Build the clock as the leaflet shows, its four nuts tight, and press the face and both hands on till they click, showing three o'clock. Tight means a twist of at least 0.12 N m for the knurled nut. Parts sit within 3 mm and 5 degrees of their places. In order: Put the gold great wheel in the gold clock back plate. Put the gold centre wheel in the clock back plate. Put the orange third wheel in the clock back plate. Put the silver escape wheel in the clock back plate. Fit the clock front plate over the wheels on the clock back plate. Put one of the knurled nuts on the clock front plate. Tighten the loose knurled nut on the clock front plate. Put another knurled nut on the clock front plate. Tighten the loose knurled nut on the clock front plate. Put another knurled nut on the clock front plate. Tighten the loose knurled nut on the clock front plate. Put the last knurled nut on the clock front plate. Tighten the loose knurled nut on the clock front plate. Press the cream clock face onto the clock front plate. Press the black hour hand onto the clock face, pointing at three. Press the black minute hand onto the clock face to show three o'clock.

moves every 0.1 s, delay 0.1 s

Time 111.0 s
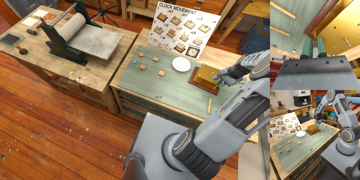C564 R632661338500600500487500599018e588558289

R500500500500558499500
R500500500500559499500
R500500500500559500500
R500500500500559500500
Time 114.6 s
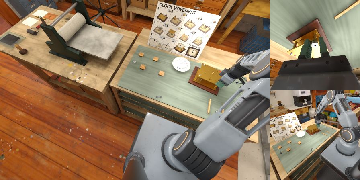C564 R632661338500600499440500420026e587558289

R500500500500441500500
R500499500500446500474
R500500500500469500500
R500500500500497500500
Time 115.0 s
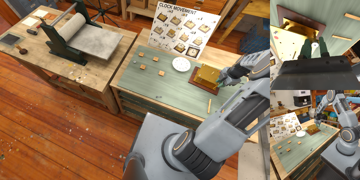C564 R632661338501600500517500401026e587558289

R500500500500526500500
R500500500500547500500
R500500500500555500500
R500500500500557500500
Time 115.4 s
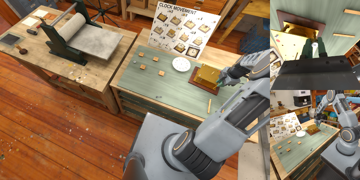C564 R632661338500600500471500404019e587558289

R500500500500557500500
R500500500500556500500
R500500500500557500500
R500500500500557500500
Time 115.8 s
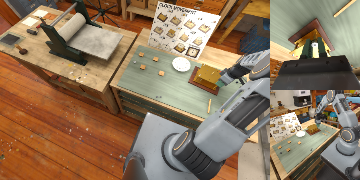C564 R632661338500600500413500450019e588558289

R500500500500557500500
R500500500500556500500
R500500500500556500500
R500500500500557500500
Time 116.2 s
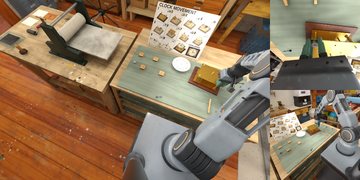C564 R632661338499600500410499544019e588558289

R500500500500557499500
R499500500500556499500
R499500500500556500500
R499500500500557500500
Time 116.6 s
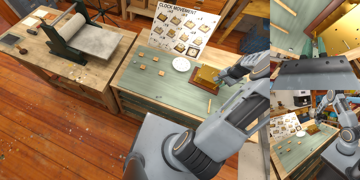C564 R632661338500600500475500597019e587558289

R499500500500557500500
R500500500500557500500
R500500500500556500500
R500500500500557500500
